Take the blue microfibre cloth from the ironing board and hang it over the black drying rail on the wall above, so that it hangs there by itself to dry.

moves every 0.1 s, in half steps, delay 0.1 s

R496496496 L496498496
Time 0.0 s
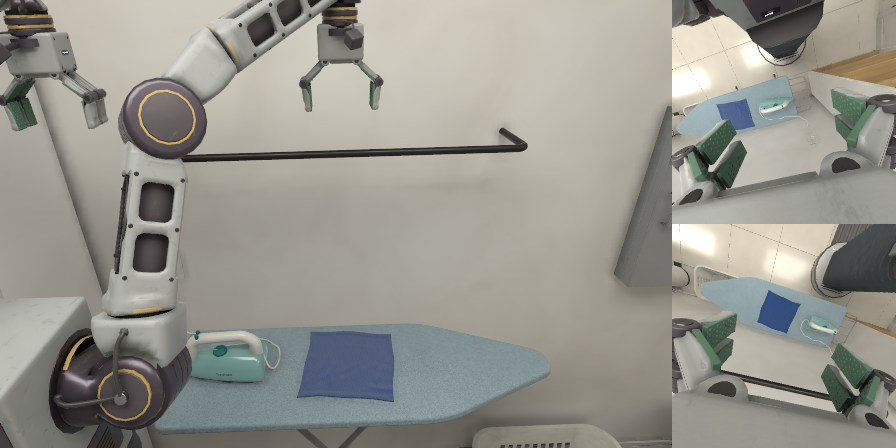C527 R500542458499600500400499496112e438533395 L380541432501600499400501497112e302533391

R497510497500498500497
R497530497500492500494
R497556500500486500500
R497576500500480500496e456502508
R499592501501476499500e455504510
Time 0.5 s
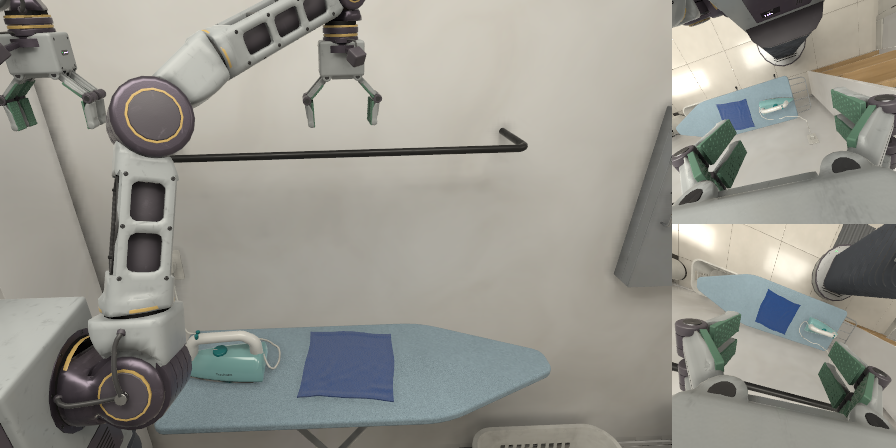C527 R500551459499600500401499489104e434532394 L380541432501600499400501497112e302533391

R497602503501474499497e455510518
R499608501500472500500e461514524
R500608503499472499496e472510521
R500606503499472499500e483506512
R499606501501474499496e481514523
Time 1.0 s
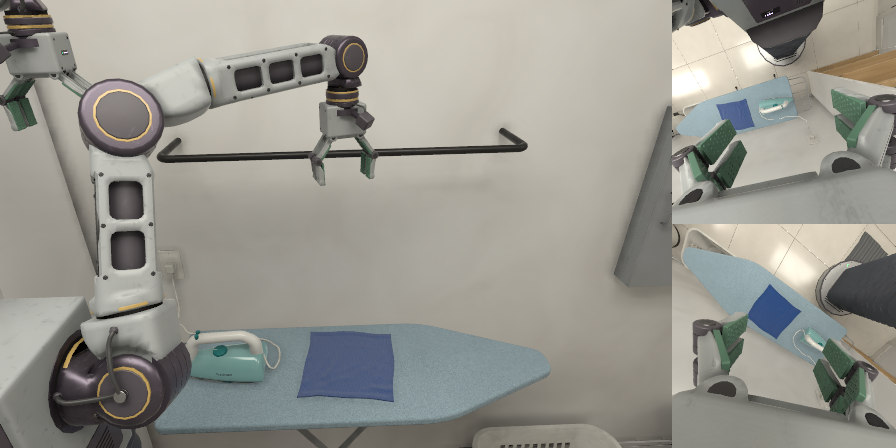C527 R501580460500600499406499465094e423534397 L380541432501600499400501497112e302533391

R499606501501474499500e483522533
R499606501500472500497e492518529
R499608504500472500500e506512522
R500608503501472499496e512510519
R500608503501474499500e516512521
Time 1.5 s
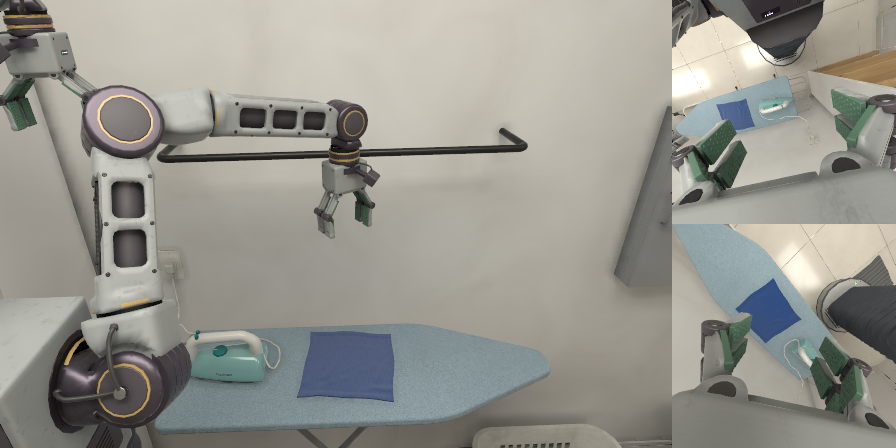C527 R501609462500600500418500442085e420537402 L380541432501600499400501497112e302533391

R500606503500474500497e522514523
R499608504500472500500e528514526
R499606504501472499496e531516529
R497608503501472499500e535520530
R499608501501474499497e541524533
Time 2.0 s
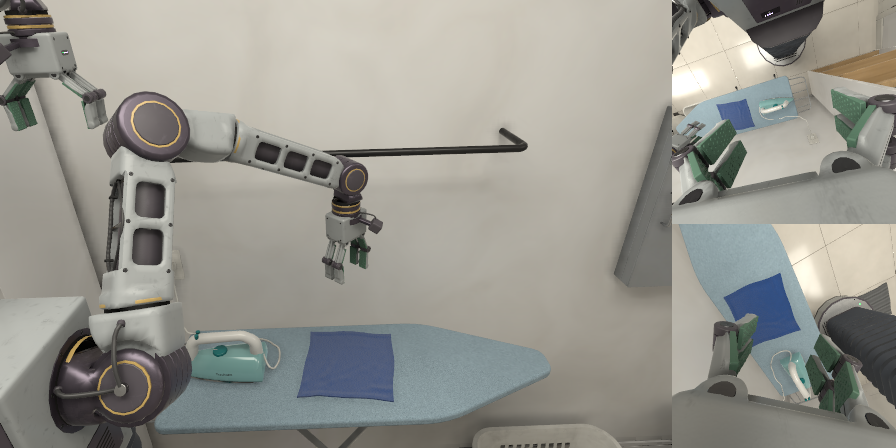C527 R502639463500600500435500424075e426540408 L380541432501600499400501497112e302533391

R500610503500472500500e545528534
R500606503500472500496e548532537
R499608504501472499500e549536535
R499606504501474499496e551540537
R500608503501474499500
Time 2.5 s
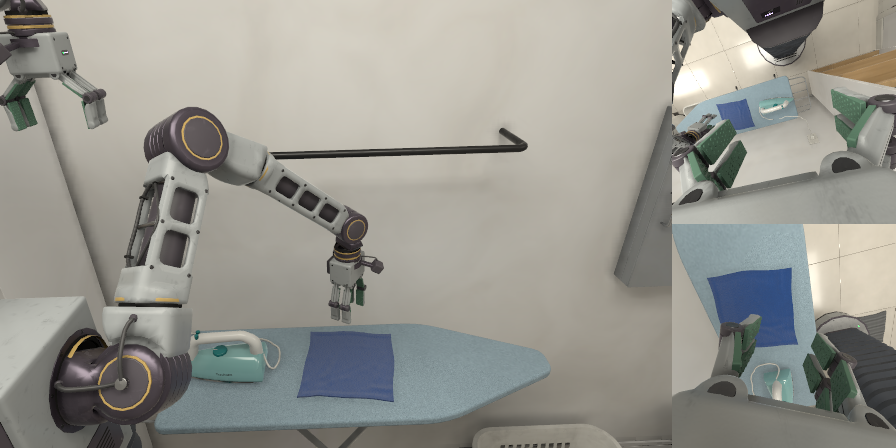C527 R502669465500600500456500410065e438547416 L380541432501600499400501497112e302533391

R502606504501472499497
R500608503501472499500
R500606503501474499497
R500600503503474500500e532572541
R500592503503476500500e507578548
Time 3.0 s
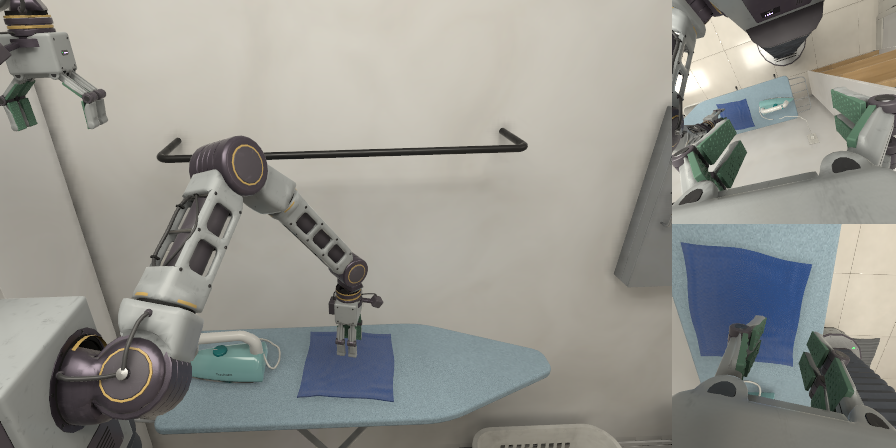C527 R503698466500600500480500402056e451561426 L380541432501600499400501497112e301533391

R500572503501482499500e494572544
R496552502500486500500e491556533
R497526500e495536520
R499508499501496499500
hold
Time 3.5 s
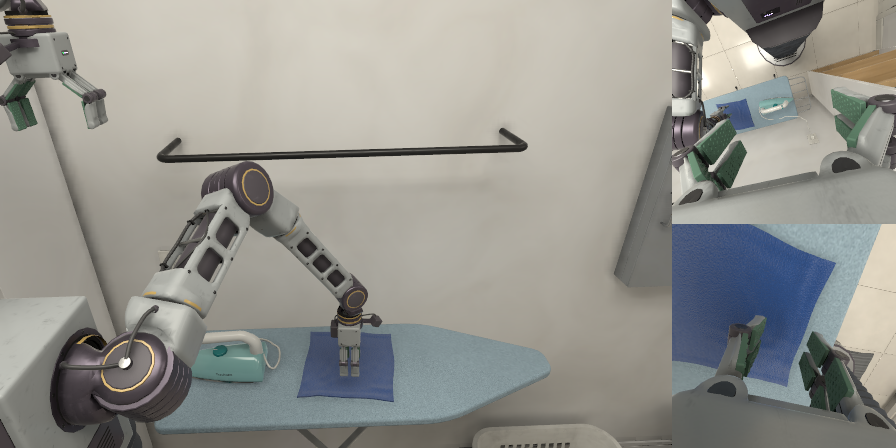C527 R503714467500600500493500400056e451576435 L380541432501600499400501497112e301533391

hold
hold
hold
R497496497
R496492496
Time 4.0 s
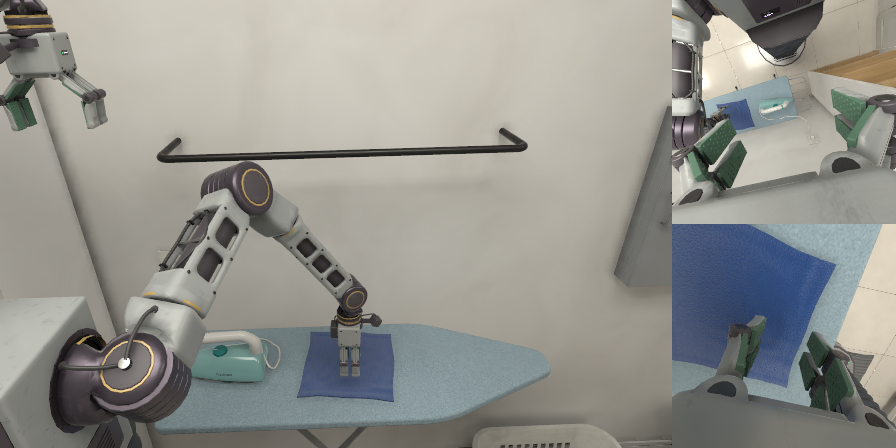C527 R503714467500600500493500400056e451576435 L380541432501600499400501497112e302533391

hold
hold
hold
hold
R499500499
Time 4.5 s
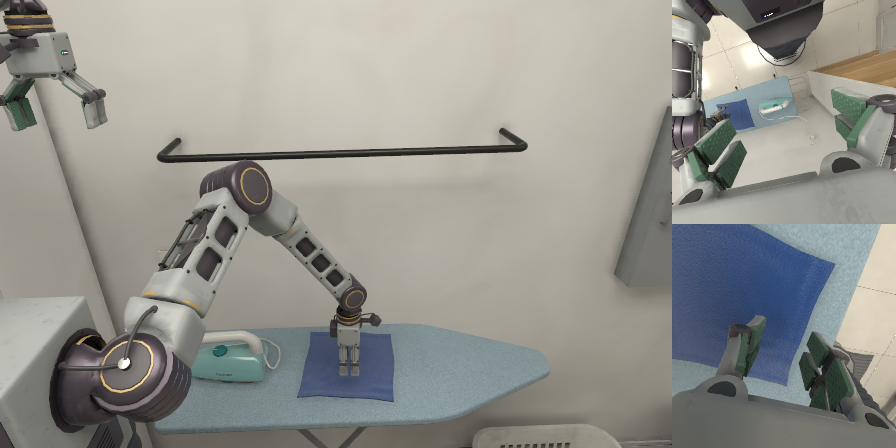C527 R503713467500600500493500400056e450575434 L380541432501600499400501497112e302533391

R496518499
R493538499
R492556500
R490564502499502501500
R490556502
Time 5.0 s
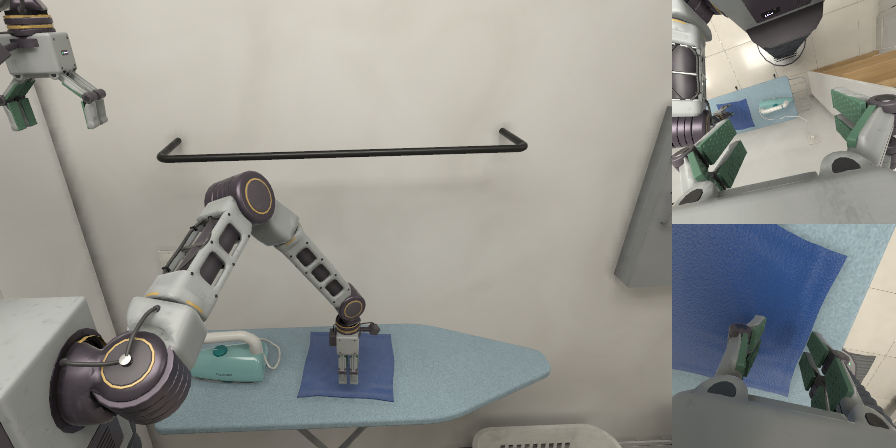C527 R502723467500600500493500400056e451581437 L380541432501600499400501497112e302533391

R492542500
R494522497
R497508497
R500500497
R498502496
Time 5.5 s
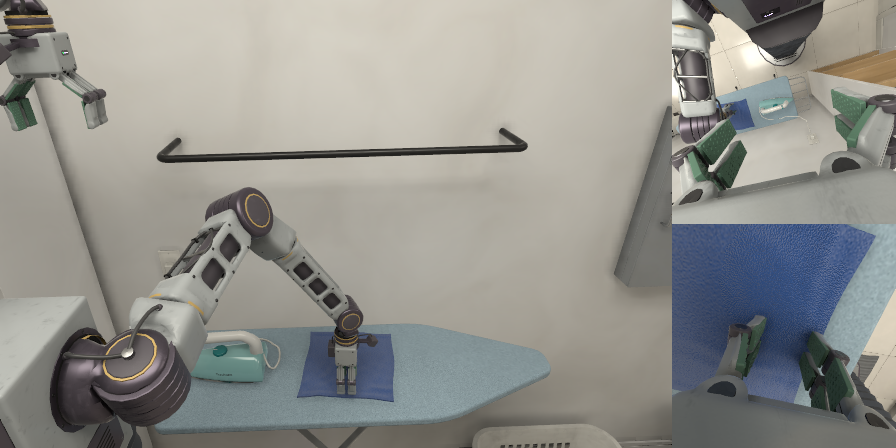C527 R501732468500600499493499400056e448592441 L380541432501600499400501497112e301533391

R497502497500500500497
R499502499500500500508
R497502497500500500510
hold
R500502497500500500490
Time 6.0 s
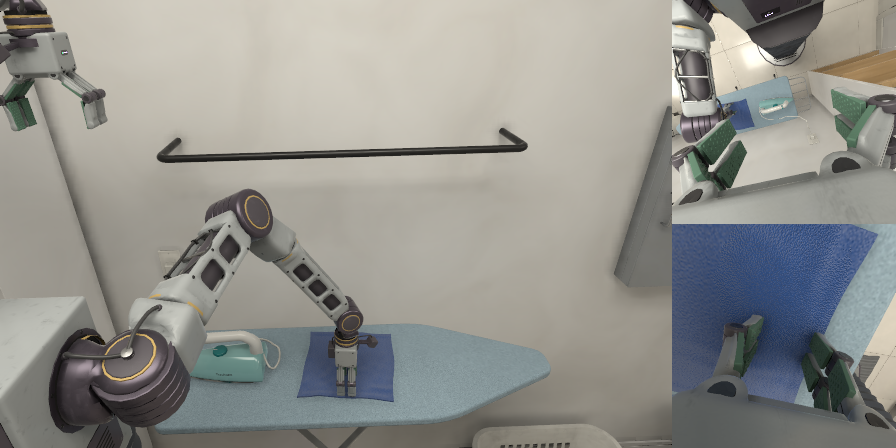C527 R501732468500600499492499400065e448593441 L380541432501600499400501497112e302533391

R499500499500500500490
hold
hold
R498502496
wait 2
R498502496500500500490
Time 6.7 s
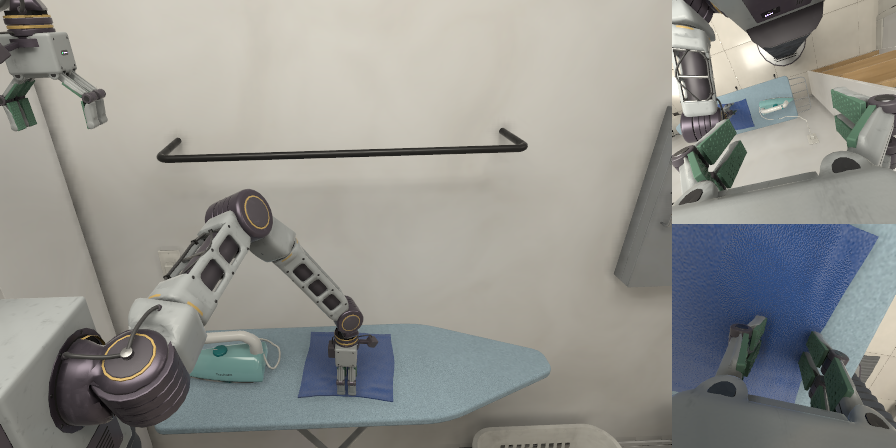C527 R501732468500600500492500400055e448593441 L380541432501600499400501497112e302533391

hold
hold
R498502496500500500497
hold
hold
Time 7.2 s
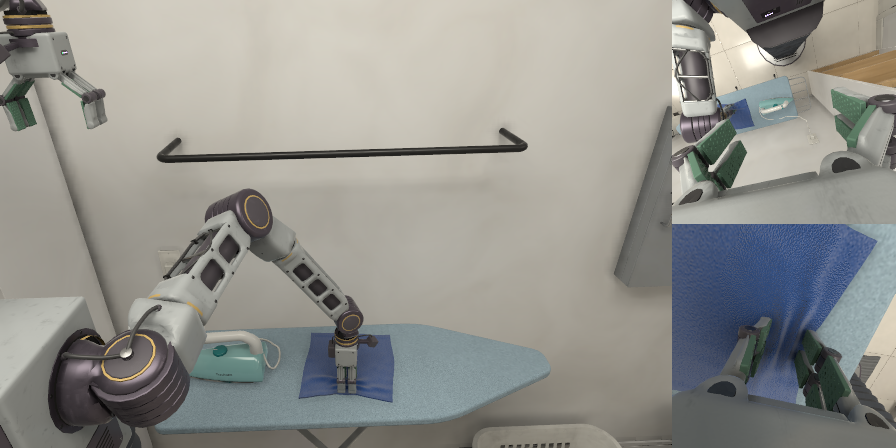C527 R501732468500600500492500400043e448592441 L380541432501600499400501497112e302533391

R498502496500498500490
hold
R498502496500500500500
R498502496500500500497
hold
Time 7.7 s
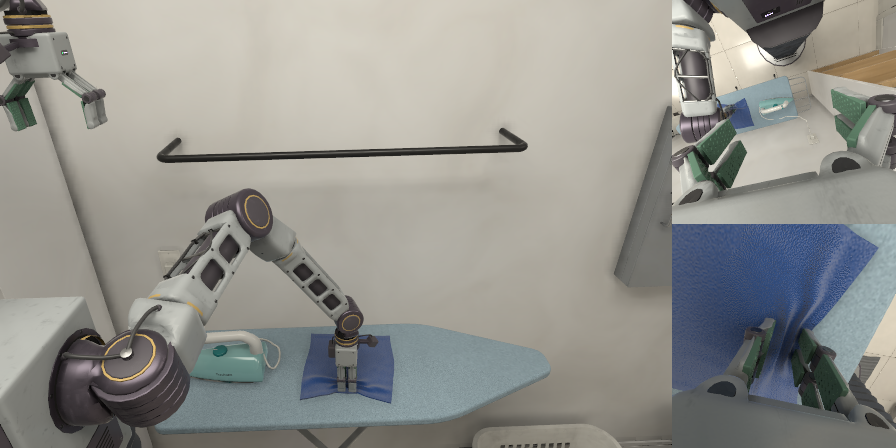C527 R501732468500600500493500400032e448592441 L380541432501600499400501497112e302533391

hold
R498502496500500500490
hold
R498500496
hold
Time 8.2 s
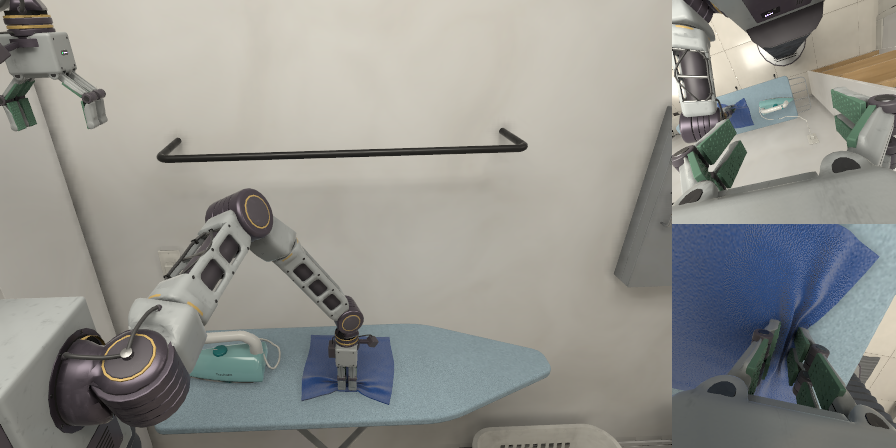C527 R501732468499600500493500400022e449592441 L380541432501600499400501497112e302533391

R498502496500500500490
hold
R497502497500502500496
hold
hold
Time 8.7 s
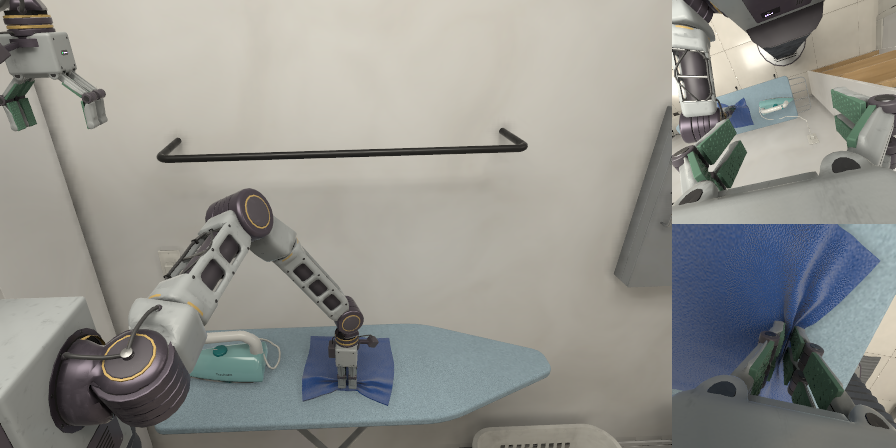C527 R501732468500600500492500400011e449592441 L380541432501600499400501497112e302533391

hold
R497500497500500500494
R498502496500500500494
hold
hold
hold
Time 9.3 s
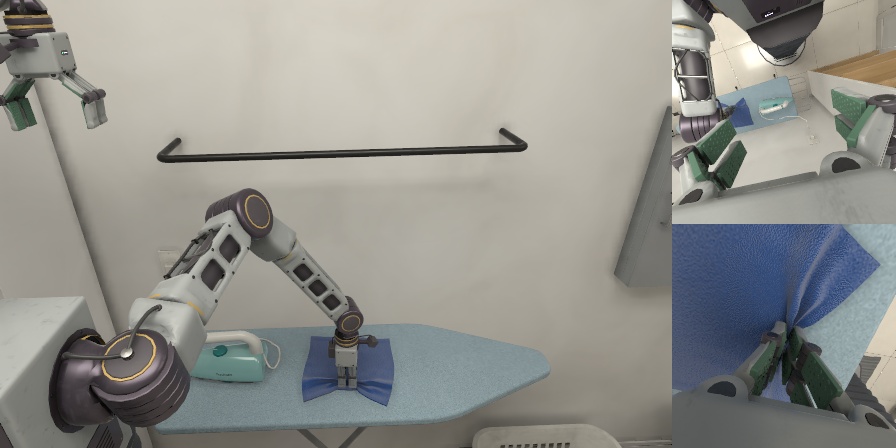C527 R501732468500600501493501400007e448592441 L380541432501600499400501497112e302533391

hold
R497478500
R497456503e466488504
R499426507e435486508
R496404510e417486507
R495388511500498500500e411488504
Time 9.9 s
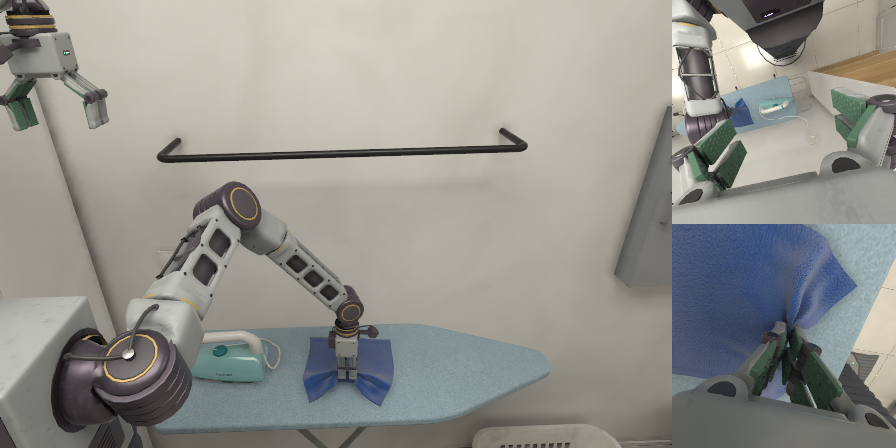C527 R501722469500600501492501400007e442589441 L380541432500600499400500497112e302533391

R493382513e423480497
R495380514501496499500
R496382513503496500500
R495382511504494501500
R493382510504492501500
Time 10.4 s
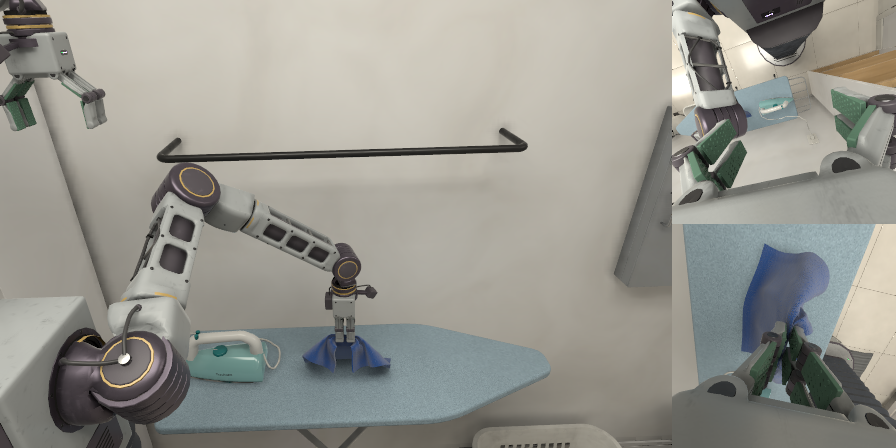C527 R500692473500600503495503400007e425579439 L379541432501600499400501497112e302533391

R492382512503492500500
R490384510504492498500
R489392512506494500500
R492404509504494501500e499456472
R496426507e506464476
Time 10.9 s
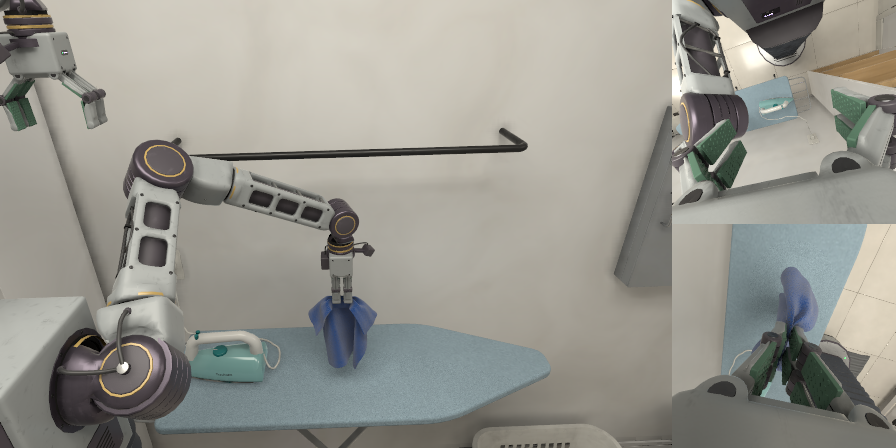C527 R498663477500600507501507400007e417565431 L379541432501600499400501497112e302533391

R499448504503496500500e505478486
R497474500e501494496 L500498497
hold
hold
hold
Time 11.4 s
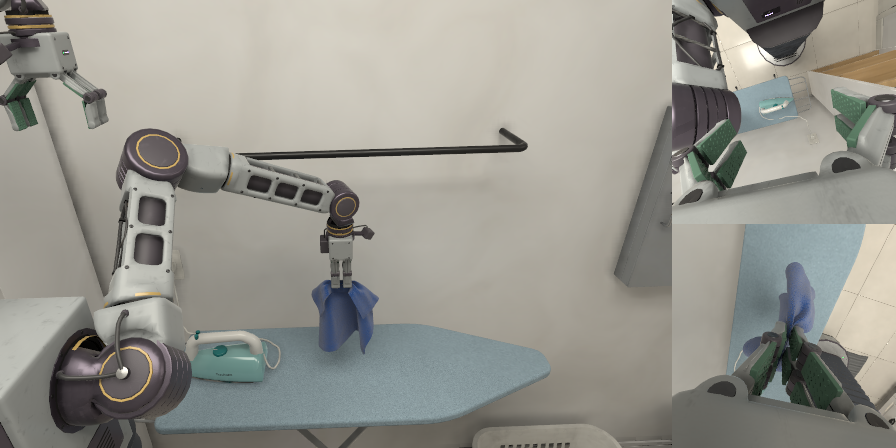C527 R498654478499600508504508400007e417559426 L380541432501600499400501497112e302533391

hold
R498496496
hold
R500496494
hold
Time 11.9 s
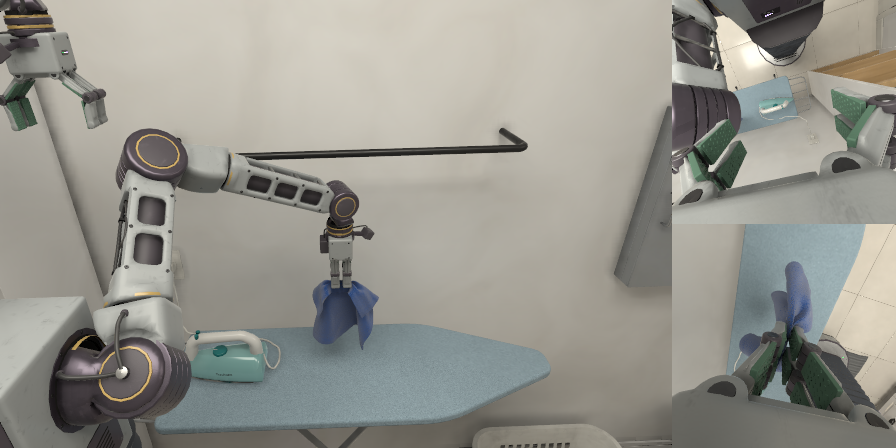C527 R498654478500600508504508400007e417559426 L380541432501600499400501497112e302533391

hold
hold
hold
hold
hold
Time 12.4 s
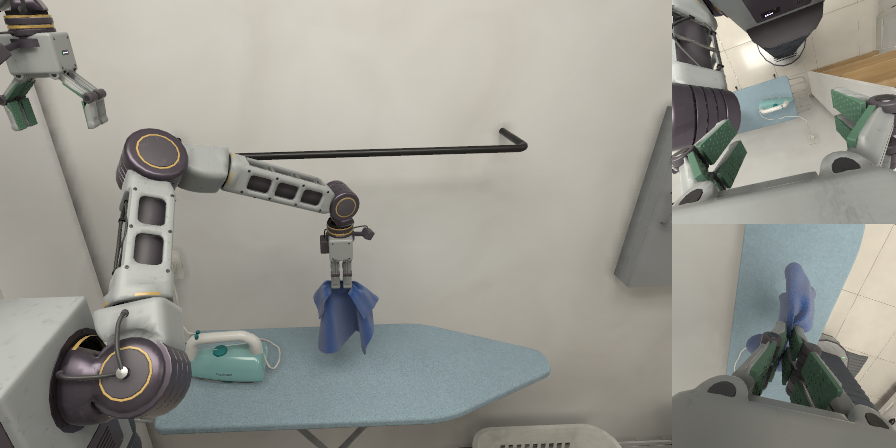C527 R498654477500600508503508400007e417559426 L380541432501600499400501497112e302533391

hold
hold
hold
hold
hold
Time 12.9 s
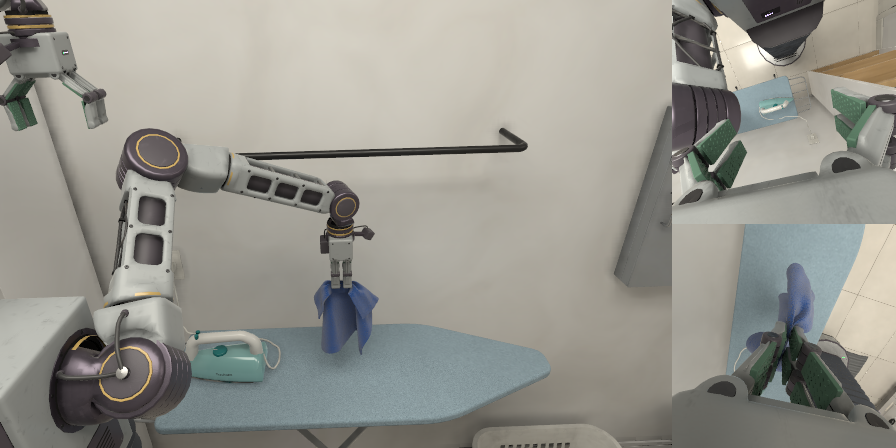C527 R498654477500600508503508400007e417559426 L380541432501600499400501497112e302533391

hold
hold
R497496497
hold
hold
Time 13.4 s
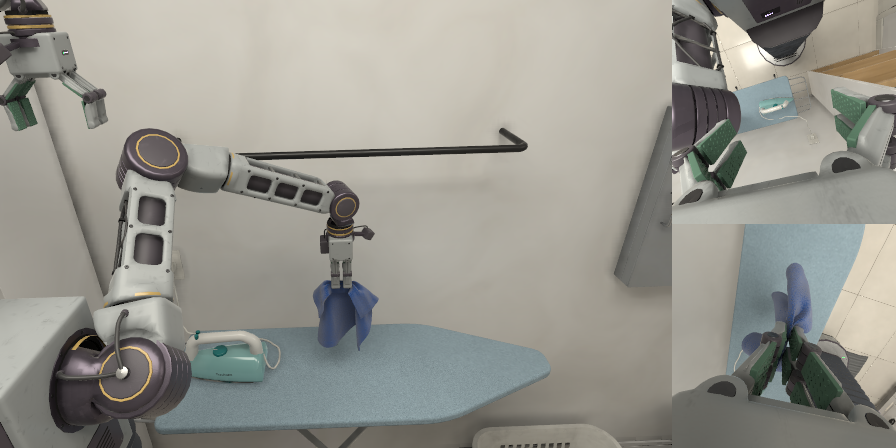C527 R498654477500600508503508400007e417559426 L380541432501600499400501497112e302533391

R496476499
R494454500503498500500
R492426503508498500500
R489410503510500501500
R490394505511500500500
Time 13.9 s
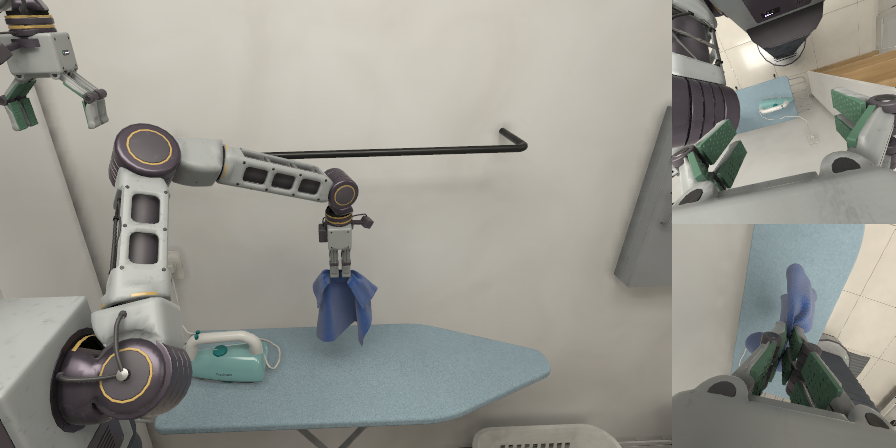C527 R498644478499599512504512401007e415556424 L380541432501600499400501497112e302533391

R492388506511500500500e493468469
R490386507511498500500e498468468
R490386507510498501500e499472469
R490388507510500501500e499476472
R490386507511500500500e502478474
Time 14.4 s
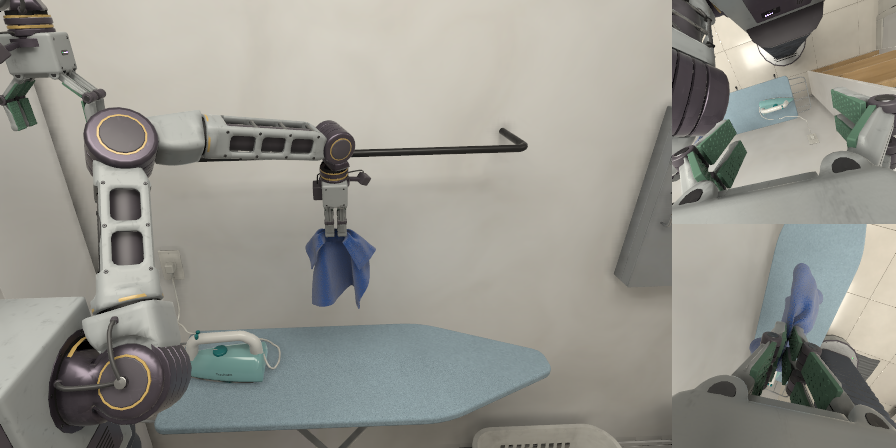C527 R496615480499598521504521402007e412548414 L380541432501600499400501497112e302533391

R489384506513500501500e504478476
R490386505513500501500e508480477
R489388506513500501500e512480478
R490388507513500501500e515482478
R490388507514500500500e518484481
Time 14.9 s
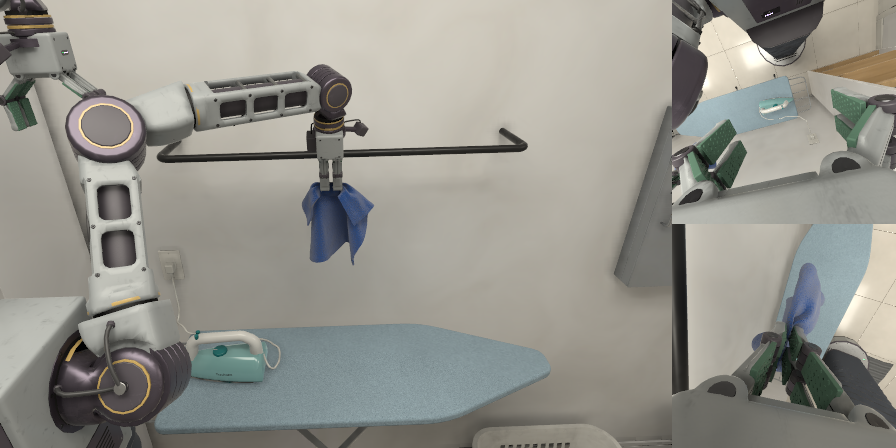C527 R493586483499595531504531405007e412542407 L380541432501600499400501497112e302533391

R492386509516500501500e521484481
R490386510518500501500e523484481
R490386510521498501500e525484482
R489386512521498501500e529486484
R489386512521500501500e534488488
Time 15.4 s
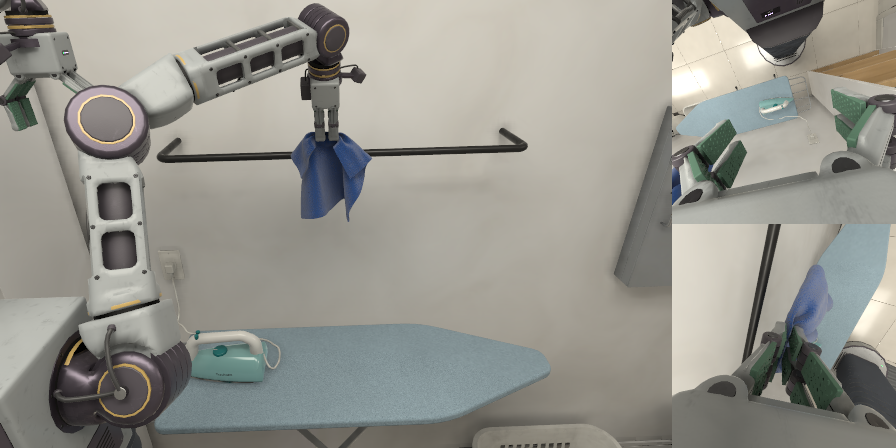C527 R492557486498590544504544410007e417537401 L380541432501600499400501497112e302533391

R490386513521500501500e538490489
R491388516521500501500e541492492
R491390527524500501500e547494497
R490398543530500501500e548500504
R491416565534500502500e543508513
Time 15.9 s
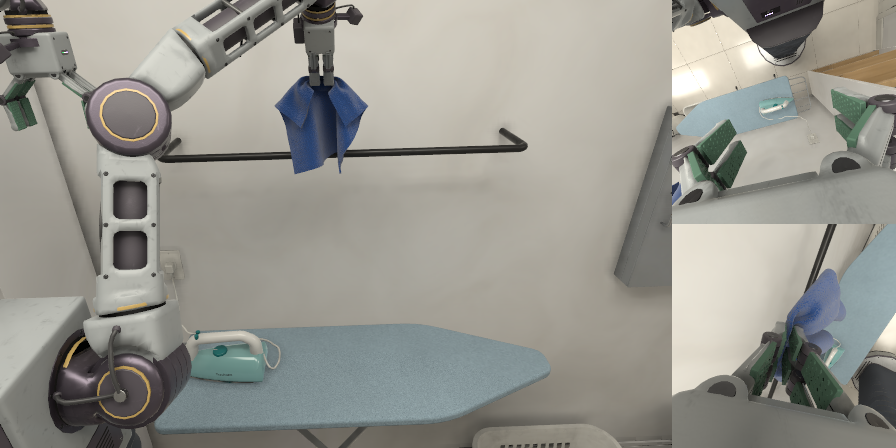C527 R490529492498580560504560420007e427534398 L380541432501600499400501497112e302533391

R490436587538500503500e537514522
R492462602540500502500e523516528
R492490605535500500500
R493528584527500501500
R494560553
